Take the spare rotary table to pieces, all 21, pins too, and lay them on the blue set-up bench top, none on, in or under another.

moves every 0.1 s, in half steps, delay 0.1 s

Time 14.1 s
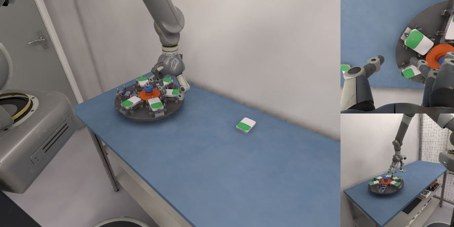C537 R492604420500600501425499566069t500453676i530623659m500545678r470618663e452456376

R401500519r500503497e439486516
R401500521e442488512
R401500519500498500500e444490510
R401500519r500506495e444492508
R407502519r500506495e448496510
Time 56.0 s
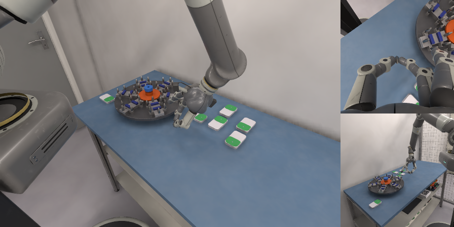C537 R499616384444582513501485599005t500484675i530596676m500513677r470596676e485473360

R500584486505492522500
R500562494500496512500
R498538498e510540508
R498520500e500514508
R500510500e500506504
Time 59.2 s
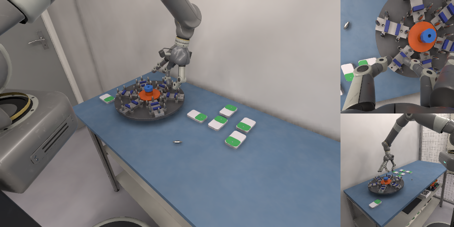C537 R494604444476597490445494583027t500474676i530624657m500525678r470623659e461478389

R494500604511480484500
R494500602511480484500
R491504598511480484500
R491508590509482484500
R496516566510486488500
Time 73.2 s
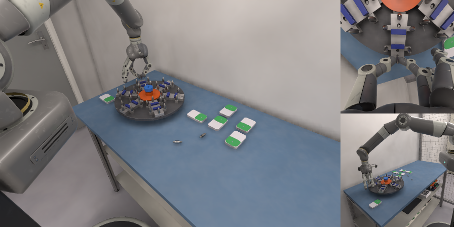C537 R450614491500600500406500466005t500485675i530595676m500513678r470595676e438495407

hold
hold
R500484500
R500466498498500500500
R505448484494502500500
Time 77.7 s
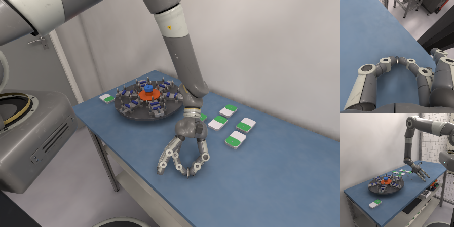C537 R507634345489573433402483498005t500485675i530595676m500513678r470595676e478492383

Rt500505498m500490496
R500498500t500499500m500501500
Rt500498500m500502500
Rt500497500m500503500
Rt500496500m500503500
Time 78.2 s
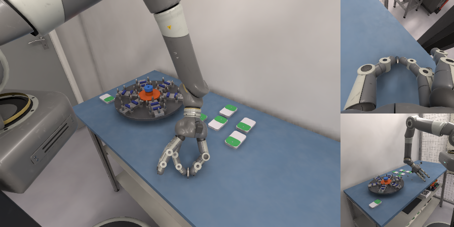C537 R507633346489573433402483498010t500482675i530595676m500516678r470595676e478492383

R500496500t500491500i500514493m500509500r500515492
R500478500i500520489m500507500r500520489
R500458500502500500500i500522486r500519488
R498434504510498498500i500515489r500515489
R492416508518496497500i500510492r500511491
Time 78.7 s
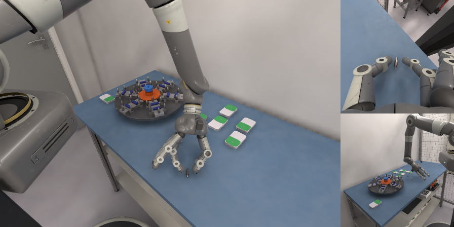C537 R507629346489574433402483497026t500474675i530613666m500524678r470613667e477487382

R483412529522494497500i500506495
R476422553524492497500i500504497r500504497
R467450575526492497500r500502498
R461478589526492497500i500501499
R461492595526492499500
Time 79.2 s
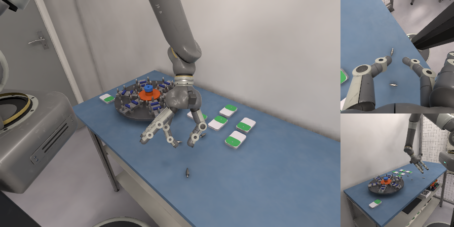C537 R502609358496587451401488487027t500473675i530625657m500524678r470625657e465460370

R459498597526490499500
R459498595526490499500i500503497r500503497
R459498595528490501500r500503497
R459500595528490503500r500503497e486486494
R459502593528490503500r500503497
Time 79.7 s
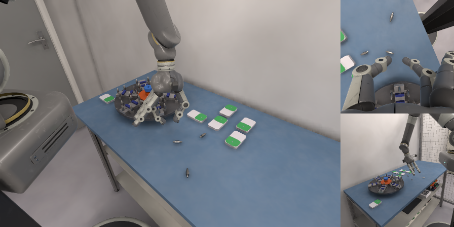C537 R491607385501596474403494476027t500473675i530622660m500524678r470618662e459454368

R461500591528490501500r500503497
R467500583526492503500
R474500565520492503500r500505496
R482500547514494502500
R489500526508498502500r500506495
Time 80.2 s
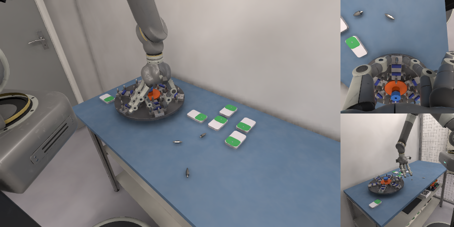C537 R481607409501600496406499467027t500473675i530622659m500524678r470616664e457453368

Rr500505496
Rr500504496
R502502500502500500500
Rr500502498
hold
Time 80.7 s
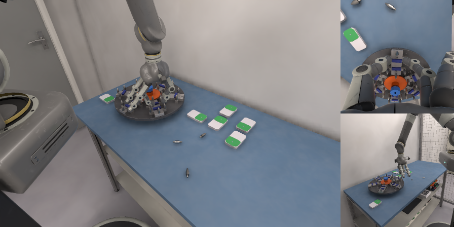C537 R480608412500600500406500466027t500473675i530622659m500524678r470623658e457453368

R500502498t500503501i500503498m500496500
R500516498t500504501m500495500
R500532500t500504500m500495500
R500540502t500506500m500495500
R500538500t500506500m500495500
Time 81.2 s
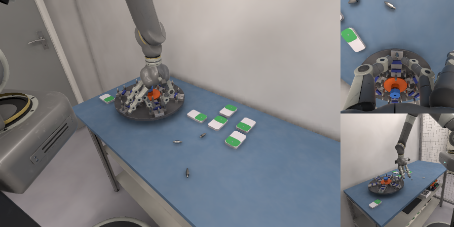C537 R479611412500600500406500466020t500476676i530624657m500520678r470624657e459455370

R500526500t500505500m500495500
R500512500t500506500m500495500
R500508500t500506500m500498500
R500508500t500501499m500498499
Rt500508496i500497503m500485493r500497503
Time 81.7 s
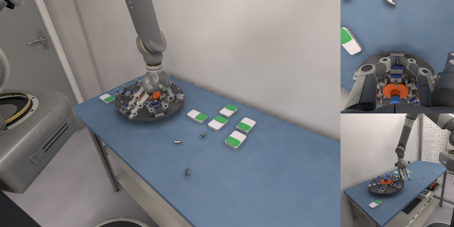C537 R480618413500600500406500466009t500483676i530625657m500515679r470624657e461460373

Rt500515492i500493506m500472486r500493506
Rt500521490i500493506m500465481r500493506
R500502498i500492506r500492506
Ri500492506m500467482r500492506
Ri500492506r500492506
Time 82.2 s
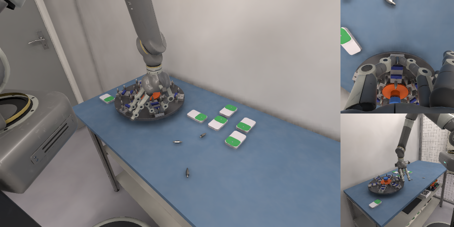C537 R480618412500600500406500466005t500485675i530617663m500513677r470617663e461460374

Ri500492505r500492505
Ri500492505r500492505
R500498500i500492505r500493504
R500496500i500492505r500492504
R500494500
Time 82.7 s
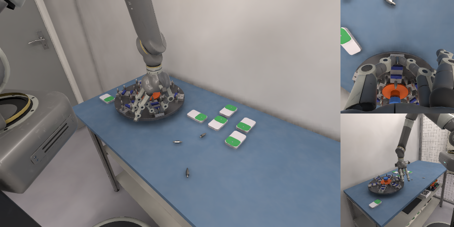C537 R480618412500600500406500466005t500485675i530604672m500513677r470604672e461460374

R500492500r500494503
R500490498r500494502
R502490498
R502488500
R500482500
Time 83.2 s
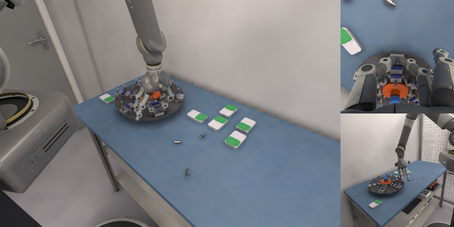C537 R480617412500600500406500466005t500485675i530599675m500513678r470595676e461459373

R500472500
R502466496498500500500
R507468480492502500500
R517472459486506498500
R528482437478510499500
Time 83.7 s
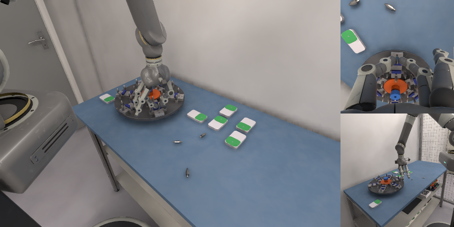C537 R480610410500600498406499466005t500485675i530599675m500513677r470594676e458454369

R535494419470512499500
R539502413468512499500e497512518
R541502411468512499500
R539502409468512499500
R541504409466510499500
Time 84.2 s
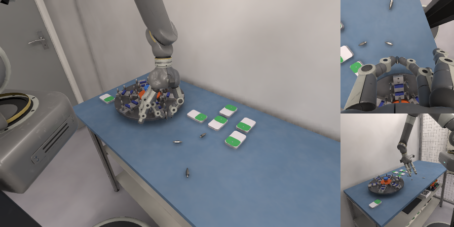C537 R490607388499596473403493478005t500485675i530599675m500513677r470594676e458455370

R541516413466510501500
R537532419466510503500
R530558435466510503500
R520582455468510503500
R511588478472508503500
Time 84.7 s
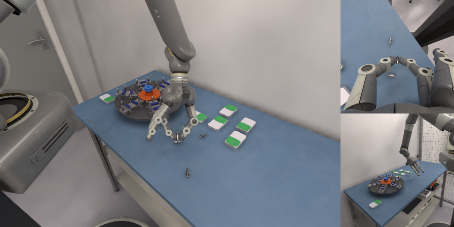C537 R500617363492582443401485492005t500485675i530599675m500513677r470594676e469476381

R506578492478504503500
R502554496488502500500
R498534498
R498518500
R500510502
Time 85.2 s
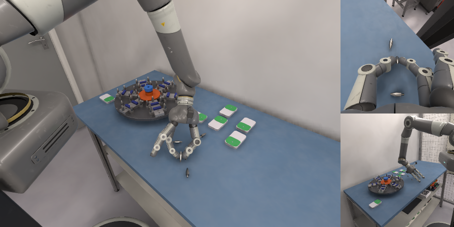C537 R501632361488573432402482498005t500485675i530599675m500513677r470594676e473492388

R500506502
R500502500
hold
hold
R500498500t500510496m500482493
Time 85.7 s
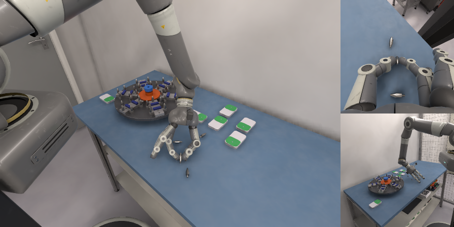C537 R501634361488573433402483498005t500485675i530599675m500513677r470594676e473493388

Rt500499500m500499500
Rt500498500m500501500
R500498500t500497500m500502499
Rt500497500m500503499
R500496500t500492500i500507496m500508500r500509496
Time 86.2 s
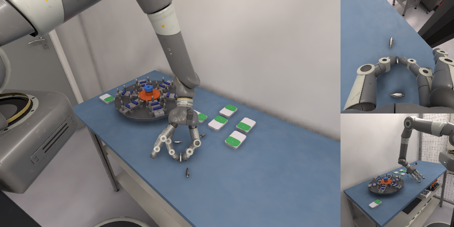C537 R501633361488573433402483498010t500482675i530599675m500516678r470594676e473493388

R500480498t500492500i500514491m500508500r500519490
R500458500502502500500i500519487r500517490
R496434502510510498500m500503500r500518488
R490416506516518495500i500512491r500514490e484406457
R475412521520524495500i500507494e474402453
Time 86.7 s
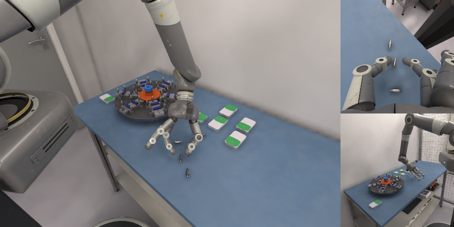C537 R501624362487575436401484501027t500474675i530617664m500524678r470614665e472484384

R455422540520526493500i500504496r500505496e468408453
R438450556520526493500i500501499e465430465
R426478567522526493500i500505496
R420494571520526491500i500505496r500501499
R420498571520524491500
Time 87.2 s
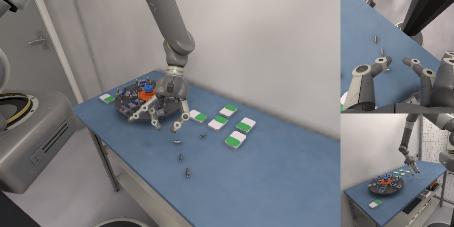C537 R487608374481588456403489521028t500473675i530622660m500524678r470624658e462461374

R418498571522524489500
R418498573522524487500i500501499
R418498571520524487500
R418500573520524487500
R420500573519524485500
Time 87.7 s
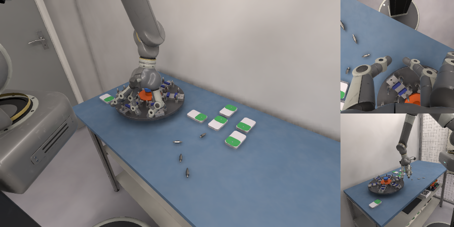C537 R465607395484596478409495542028t500473675i530623658m500524678r470625657e450453373

R418500571519522485500
R420500569517520485500
R426500563516518485500e421492519
R442500550512516488500e429496517
R459498535510510492500e448498510
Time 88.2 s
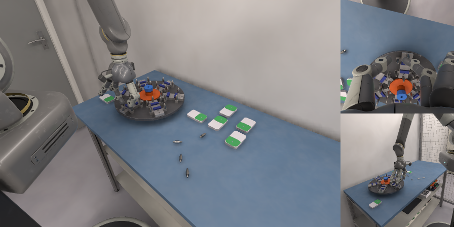C537 R444608414496600496420499560028t500473675i530623658m500524678r470625657e430449378

R479500519506504496500e472500505
hold
hold
hold
R500500500
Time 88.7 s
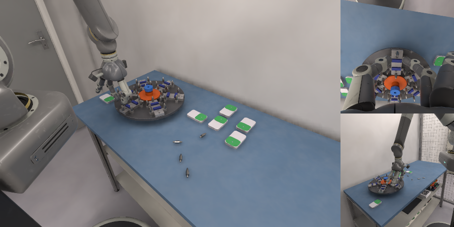C537 R438608420500600500423500564028t500473675i530623658m500524678r470625657e423449379

hold
R500502500t500503500m500497500
R500516500t500504500m500496500
R500532502m500496500
R500540502t500504500m500496500
R502538500t500504500m500496500
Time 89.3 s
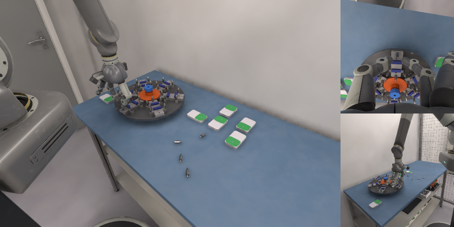C537 R438612420500600500423500564020t500477675i530623658m500521678r470625657e424453384

R502526500m500496500
R500514500t500504500m500496500
R498508500t500504500m500496500
R500506498m500496500
R500504498t500499500m500496500
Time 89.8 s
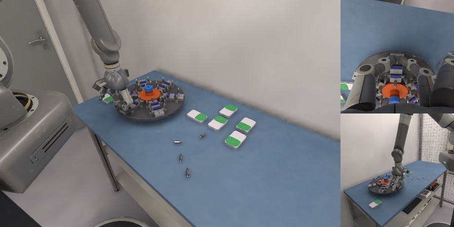C537 R438618420500600500423500564011t500481675i530623658m500515678r470625657e426456386

Rt500503499i500501499m500494498r500499501
Rt500511496i500498502m500482492r500494505
Rt500519492i500494505m500471485r500493506
Rt500521490i500491507m500469482r500492506
Rt500521490i500491507m500468482r500492506
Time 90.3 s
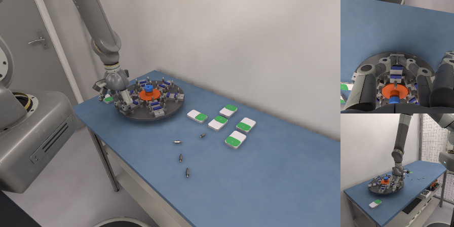C537 R438618420500600500423500563006t500484675i530618663m500513677r470619662e426457387

Ri500494504m500468483r500492506
R500500500t500520491i500498502r500492505
R500498500r500492505
R500496500i500501499r500492505
R500494500i500499501r500492505
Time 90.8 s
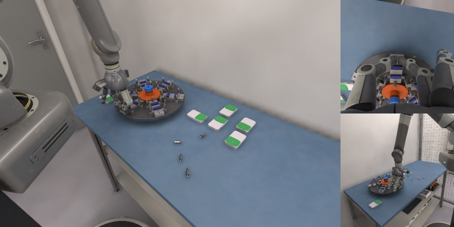C537 R438618420500600500423500564005t500484675i530608670m500513677r470607670e426457387

R500492500i500496502r500492505
R500490500
R500488500
R500486500i500496502m500468482r500499500
R500482498i500495502
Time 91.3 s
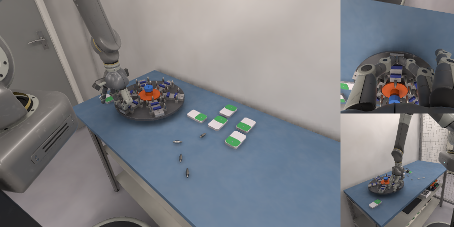C537 R438617420500600500423500564005t500484675i530603672m500513678r470598676e425455385

R502472498500502502500
R504464496498502504500i500496502r500498501
R517458483492500508500i500495502r500497501
R533454467488500512500
R552466446487502516500
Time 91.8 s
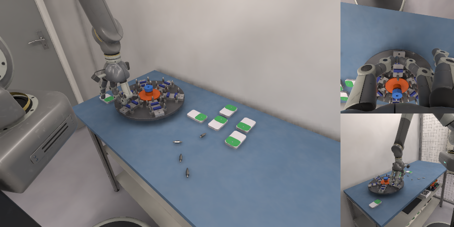C537 R440607417496600497423499564005t500484675i530596676m500513677r470595676e427450380

R566484430485502521500
R573496423485502523500e573508481
R573500421483502523500e570516486
R571502421483502521500e572522487
R573502421485502521500e570526490
